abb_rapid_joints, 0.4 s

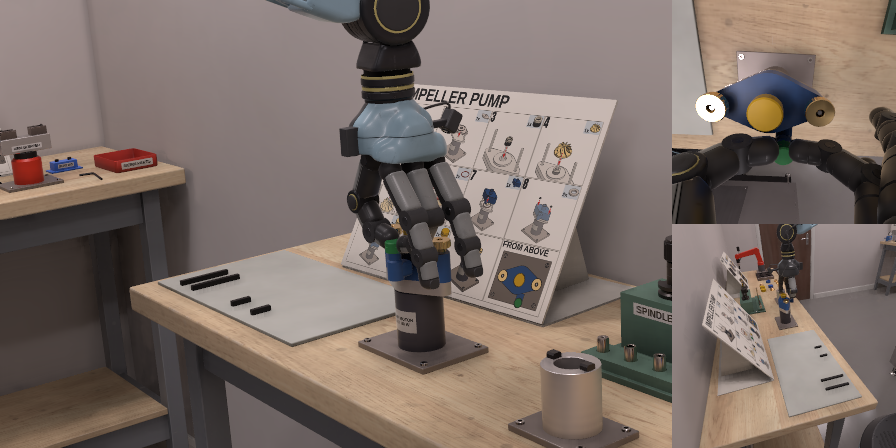R joints 75 74 64 85 110 -66 -103, 651 -482 988, 0 0 -100, 27 -96 0, 8, tips 0 -17 156, 30 95 176, 0 14 157, -30 95 176. Torso joints 677. Base. Camera 223 -1652 1334, 28 93 -24, 95 -31 -8
MoveAbsJ [75.1,74.0,63.7,85.3,109.9,-66.5,-103.3], vmax, fine, tool0;
g_MoveTo 7.8;
Set_thumb [0.0,-17.0,155.6];
Set_index [30.3,95.0,176.4];
Set_middle [0.0,14.1,157.3];
Set_ring [-30.3,94.7,175.7];
Set_torso [677.4];
Set_base [0.0,0.0,0.0];

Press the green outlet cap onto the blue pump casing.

MoveAbsJ [76.1,73.8,64.5,86.1,109.8,-66.8,-103.1], vmax, fine, tool0;
g_MoveTo 0.2;
Set_thumb [0.0,-11.6,153.4];
Set_index [30.3,95.7,175.8];
Set_middle [0.0,3.1,153.1];
Set_ring [-30.3,94.4,175.9];
Set_torso [675.1];
Set_base [0.1,0.0,0.0];
